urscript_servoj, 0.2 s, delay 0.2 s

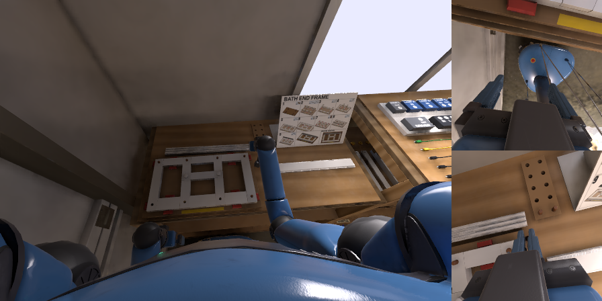R joints -3 8 102 -4 -78 6, 595 -203 901, 53 -4 -84, -6 -100 1, 10. L joints 3 -44 141 0 -97 -3, 174 220 864, 0 0 -100, 0 -100 0, 94. Torso joints 707. Base. Head -4 56. Camera 101 -5 1621, 56 -4 -83, -7 -100 0
servoj([-0.0525, 0.1331, 1.7851, -0.0673, -1.3572, 0.1063]) # right
rq_move(228) # right
servoj([0.0466, -0.7694, 2.4646, 0.0014, -1.6941, -0.0438]) # left
rq_move(0) # left
set_torso([0.707])
set_base([0.000, 0.000, 0.0000])
set_head([-0.0730, 0.9779])

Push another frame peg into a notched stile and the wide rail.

servoj([-0.1715, -0.0503, 2.0037, 0.0043, -1.3915, -0.0092]) # right
rq_move(255) # right
set_base([0.000, 0.000, 0.0001])
